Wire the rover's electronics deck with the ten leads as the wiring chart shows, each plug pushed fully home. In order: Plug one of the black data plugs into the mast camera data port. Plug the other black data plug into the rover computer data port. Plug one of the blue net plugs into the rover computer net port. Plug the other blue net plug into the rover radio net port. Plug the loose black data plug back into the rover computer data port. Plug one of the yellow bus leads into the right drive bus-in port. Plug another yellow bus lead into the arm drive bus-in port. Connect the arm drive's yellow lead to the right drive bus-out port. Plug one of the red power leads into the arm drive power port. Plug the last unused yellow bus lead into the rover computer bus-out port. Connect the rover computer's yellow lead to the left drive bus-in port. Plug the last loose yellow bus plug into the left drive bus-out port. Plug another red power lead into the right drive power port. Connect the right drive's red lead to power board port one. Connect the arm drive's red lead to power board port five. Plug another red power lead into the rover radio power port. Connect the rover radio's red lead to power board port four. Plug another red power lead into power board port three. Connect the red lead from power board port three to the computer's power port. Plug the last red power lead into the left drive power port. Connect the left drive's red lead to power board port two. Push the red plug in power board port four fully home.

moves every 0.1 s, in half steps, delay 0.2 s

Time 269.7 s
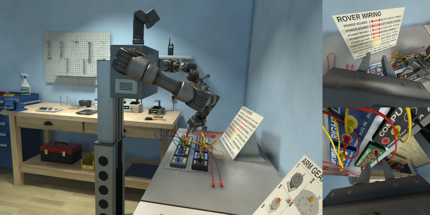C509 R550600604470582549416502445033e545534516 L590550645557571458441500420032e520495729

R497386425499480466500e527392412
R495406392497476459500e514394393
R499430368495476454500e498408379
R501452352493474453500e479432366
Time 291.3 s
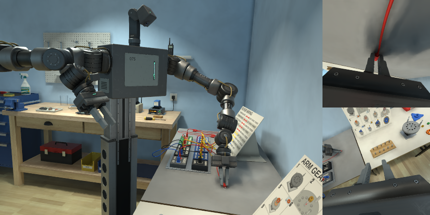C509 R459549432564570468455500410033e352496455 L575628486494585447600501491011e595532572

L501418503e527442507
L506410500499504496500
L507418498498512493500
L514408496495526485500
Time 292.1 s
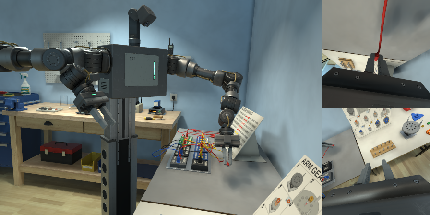C509 R459549432564570468456500410033e352496455 L577601486494583445596490476011e604514576

L485454635476586441500
L479474645478580441500
L473486650477576443500
L464494653479572444500e489506672
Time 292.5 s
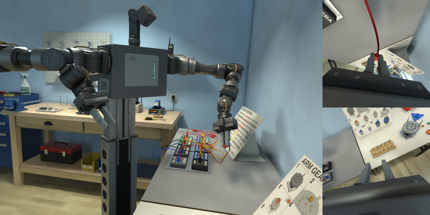C509 R459549432564570468456500410033e352497455 L577587504492578438562455435011e610504597

L459496653479568446500e471508674
L458494651479562446500e454504673
L461494649479560446500e441494674
L460496645479556446500
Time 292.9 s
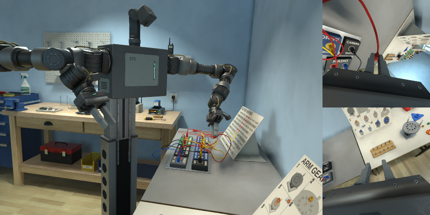C509 R459549432564570468456500410033e352496455 L571584533489573432506432427011e608504628

L459502642478556448500
L456506645479554446500
L455508647479552446500e429446600
Re501496498 L452510649479550446500e445438566
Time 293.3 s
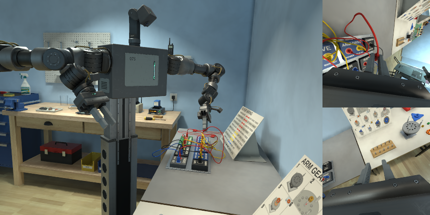C509 R459549432564570468456500410033e352496455 L563584560487567427456430443011e595502659

L451512646479550446500e470442532
L450514643477548443500e492464506
L449516635477546443500e512496483
L444526629477546443500e528536474
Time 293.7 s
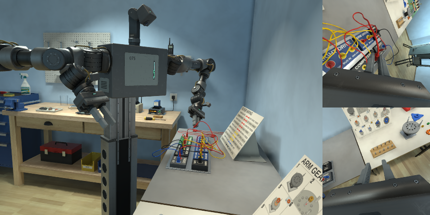C509 R458549432564570468456500410033e352496455 L554585589485562423419447473011e584491674

L441540619477544443500
L445566597481538451500
L450592569483528462500e489644490
L465610541489518477500
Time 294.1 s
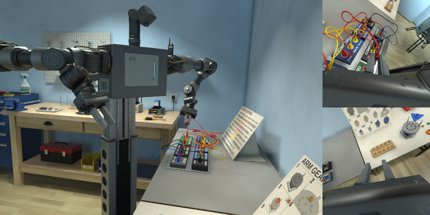C509 R459549432564570468455500410033e352496455 L544589614484557419402480506011e587495670

L478612522496508488500
L498590506
L514558496
L532526494
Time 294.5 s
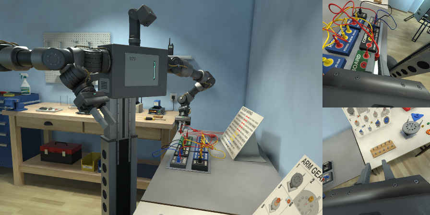C509 R459549432564570468456500410033e352496455 L537610624482553417402500521011e583524668

L544510494
L540502495
L525500496
L511500498
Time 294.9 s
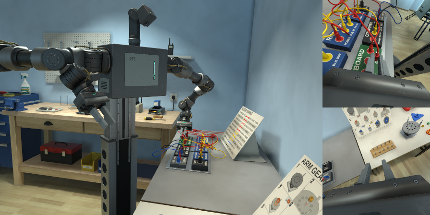C509 R459549432564570468456500410033e352496455 L543615623483554417402500521011e584523667

hold
hold
hold
L500500500498502499500
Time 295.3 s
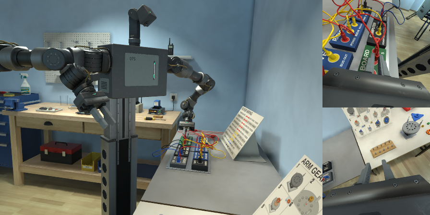C509 R459549432564570468456500410033e352496455 L545615623483554417402500520011e584522667

L502502501
L504506501
L504510501
L502512501
L500512500
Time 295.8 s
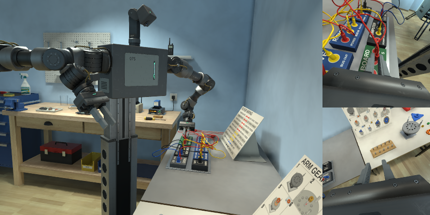C509 R459549432564570468456500410033e352496455 L546615623482553417402500521011e584523667

L498512499
L498512499
L498512499
L498514499
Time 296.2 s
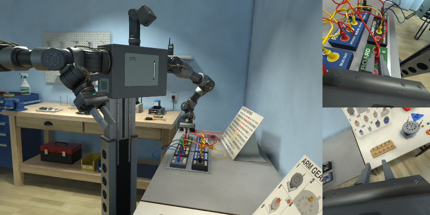C509 R459549432564570468455500410033e352496455 L546617623482553417402500522011e584524667

L500518500
L500520500
L500498500
hold
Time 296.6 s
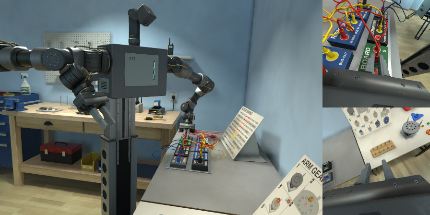C509 R458549432564570468455500410033e352496455 L546619623482554418402501522011e583526667

hold
hold
hold
hold
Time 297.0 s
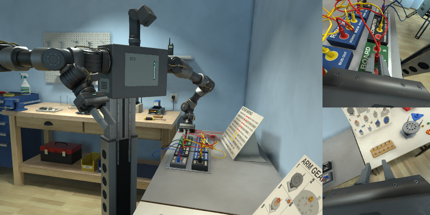C509 R459549432564570468455500410033e352496455 L546619623482554418402500521011e583525667

L500500500500500500500
hold
hold
hold
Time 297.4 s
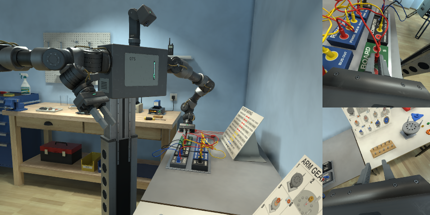C509 R459549432564570468456500410033e352496455 L546619623482555418402500521011e584525667

L500500500497500501518
hold
hold
L498500499500500500500
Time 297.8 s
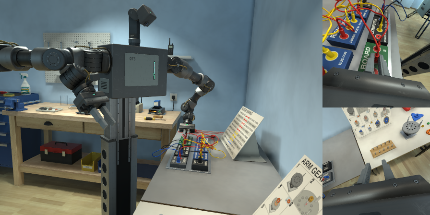C509 R459549432564570468456500410033e352496455 L546619623482555418402500521019e584525667

L499498502
L503492510497500501500
L507482523495500502500
L509466546496500501500
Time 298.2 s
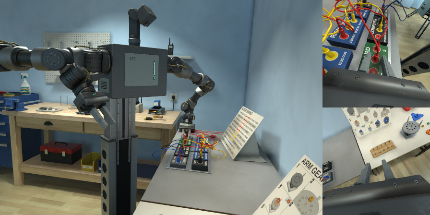C509 R459549432564570468455500410033e352496455 L546619623482555418402500521029e584525667

L512452562
L515448567
L516450558
L512454538499498502500
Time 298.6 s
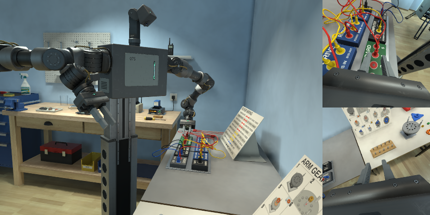C509 R459549432564570468456500410033e352496455 L548611634482554417402500521029e583519670

L514450522504494501500
L520432515509486503500
L534414523517476506500
L562410541528456512500
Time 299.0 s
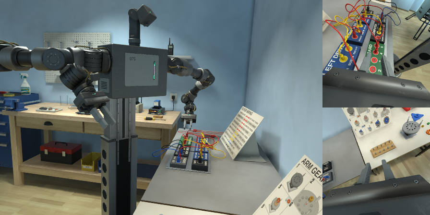C509 R459549432564570468455500410033e352496455 L550602639484555418402499519029e584514671

L593420560535438514500
L620444580538420513500
L632470590533410509500
L636502596524406504500
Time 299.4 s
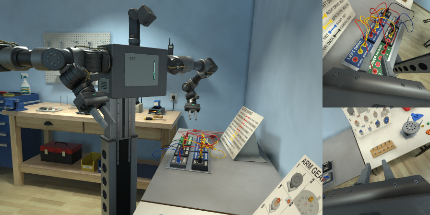C509 R458549432564570468455500410033e352496455 L567585650508572431403491480029e588489669

L633528599518406498500
L622556600511410493500
L604578591504418489500
L574596568500440489500
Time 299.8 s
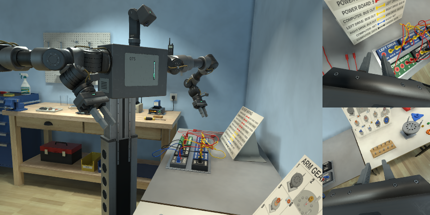C509 R459549432564570468456500410033e352496455 L588587666538579452427495432029e588487669

L546606539499462491500
L523604519499480496500
L509590505501488496500e481574506
L502562501e482546509
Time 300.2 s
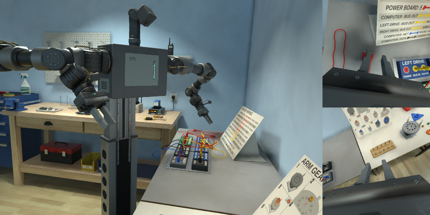C509 R459549432564570468456500410033e352496455 L602604678556577469455497411029e586502671

L498534499e490524505
L498514499
L498506499
hold
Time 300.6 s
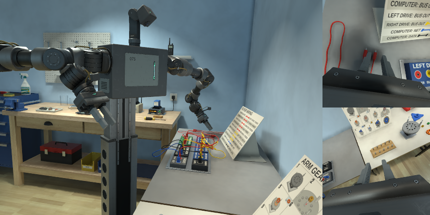C509 R459549432564570468455500410033e352496455 L602615679558576471458498409029e583513672

hold
L501502498500500500493
L506510494502504501500
L512522489502506501500
L514536490502506501500
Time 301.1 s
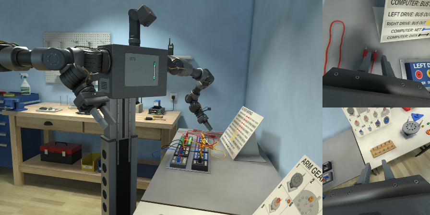C509 R459549432564570468455500410033e352496455 L602615679558576472458498409028e583513672

L513546492502504501500
L508550496
L505546498
L500536500
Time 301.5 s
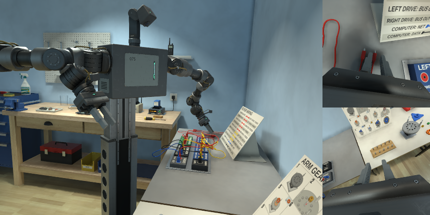C509 R459549432564570468456500410033e352496455 L604621677557577470455499411022e582517672

L500522500
hold
hold
hold
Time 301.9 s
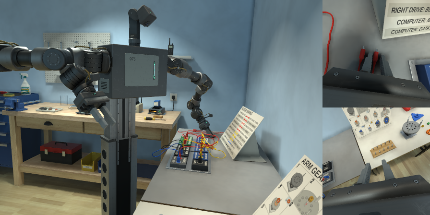C509 R459549432564570468456500410033e352496455 L605628677557577470454499411022e580523671

hold
L498504499500500500478
hold
hold
hold
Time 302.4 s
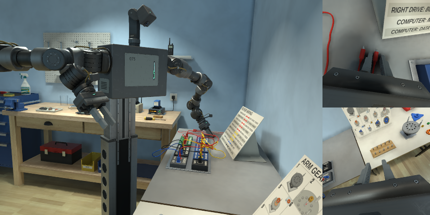C509 R458549432564570468455500410033e352496455 L605628677557576471455500411022e580523671

hold
hold
L502498501
L502484501
L502456501
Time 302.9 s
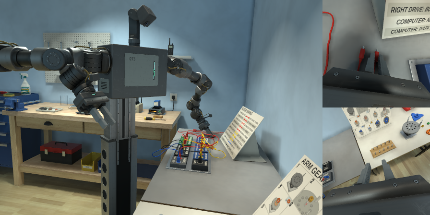C509 R458549432564570468455500410033e352496455 L605628677558576471455500411011e580523671

L502424501
L500408500501500503500
L498410499501500504500
L495408496499500508500
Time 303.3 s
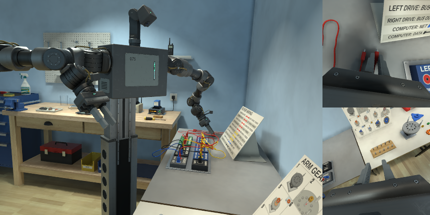C509 R459549432564570468455499410033e352496455 L605619677557577471455500411011e583516672

L489394494499498515500
L472384484501496528500
L444386466501492545500
L413406440502486560500
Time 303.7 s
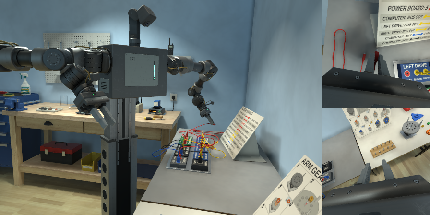C509 R459549432564570468455499410033e352496454 L603597676550582473457497410011e589490668

L384432419505482572500
L364458410509480577500
L352478408512480581500
L351492410516480582500
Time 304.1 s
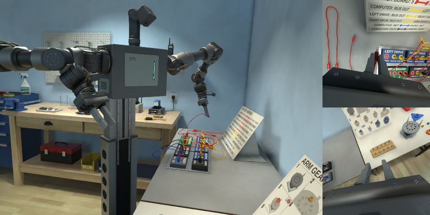C509 R458549432564570468455500410033e353496454 L587584665521595478468485406011e592467658

L356500409518480581500
L361510413523480580500
L363526420525480579500
L384554438524484570500e534610512
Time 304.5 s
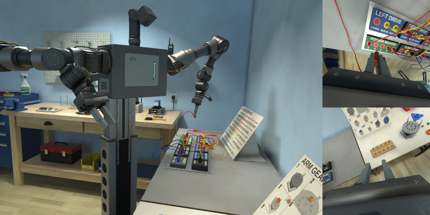C509 R459549432563570468455499410033e352496454 L560582647473596487490484402011e597457641

L423590460520490552500e510642575
L462616480515492535500e474664629
L489628494e433678655
L503618499506496508500e410674642
